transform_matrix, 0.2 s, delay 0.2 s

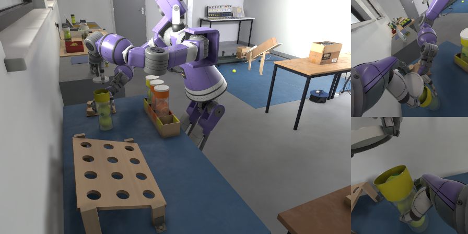R 520 34 113, 15 80 -58, 98 -18 0, 67, tips 15 6 125, 24 88 126, 6 88 126, -10 43 56. L 511 40 278, -1 0 -100, -4 100 0, 74, tips 15 -2 125, 24 -90 125, 6 -91 125, -10 -42 56. Base. Camera 632 1246 668, -35 -81 -46, -92 40 0
right matrix: 0.105 0.983 0.148 0.520 0.570 -0.182 0.801 0.034 0.815 0.000 -0.580 0.113; gripper: 0.067; thumb: 0.015 0.006 0.125; index: 0.024 0.088 0.126; middle: 0.006 0.088 0.126; ring: -0.010 0.043 0.056
left matrix: -0.999 -0.038 -0.008 0.511 -0.038 0.999 -0.003 0.040 0.008 -0.003 -1.000 0.278; gripper: 0.074; thumb: 0.015 -0.002 0.125; index: 0.024 -0.090 0.125; middle: 0.006 -0.091 0.125; ring: -0.010 -0.042 0.056
base: 0.000 0.000 0.000

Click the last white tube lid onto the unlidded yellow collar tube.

right matrix: 0.110 0.983 0.146 0.519 0.573 -0.183 0.799 0.033 0.812 -0.004 -0.583 0.111; gripper: 0.053; thumb: 0.017 0.040 0.120; index: 0.023 0.071 0.125; middle: 0.006 0.072 0.122
left matrix: -0.999 -0.044 0.003 0.521 -0.044 0.999 0.001 0.039 -0.003 0.001 -1.000 0.248; gripper: 0.059; thumb: 0.017 -0.036 0.121; index: 0.022 -0.072 0.125; middle: 0.006 -0.074 0.123; ring: -0.010 -0.042 0.057
